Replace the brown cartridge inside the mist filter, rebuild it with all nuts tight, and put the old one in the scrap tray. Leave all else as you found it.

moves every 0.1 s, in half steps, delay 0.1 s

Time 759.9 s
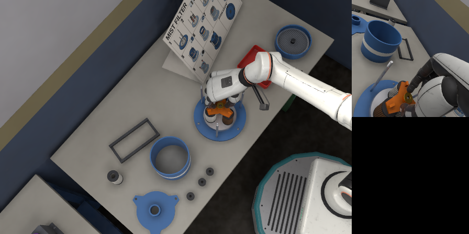C571 R509827368497600499400497499014t521541677i522592678m509561605r486557594l470556585e607727302

R502498499500500500500
hold
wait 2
Rt500505500i500496500
hold
Ri500496500
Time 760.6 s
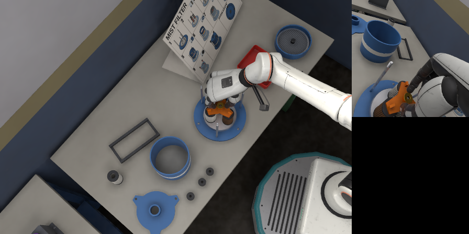C571 R509827368497600499400497499010t521544677i522589678m509561605r486557594l470556585e607727302

Rt500499500i500495500
Rt500503499i500497499l500500499
Rt501507498i501494498m500500496r500500496l501500496
Ri501494498m500499495
Rt500508498i501493498m500500495r500500496l501501496
Rm500500495r500500496l501501496
Rm500500495r500500496
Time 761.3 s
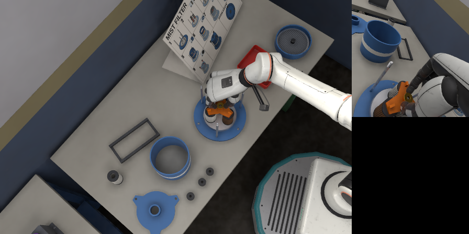C571 R509827368497600499400497499008t522545676i522588678m509561600r486557589l470556580e607727302

Rm500500496r500501496l500501497
Rm500500496r500501496l500501497
Rt501508498i501493498m500500496r500501496l500501497
Rm500500496r500501496l500501497
Ri501492498m500501496l500501497
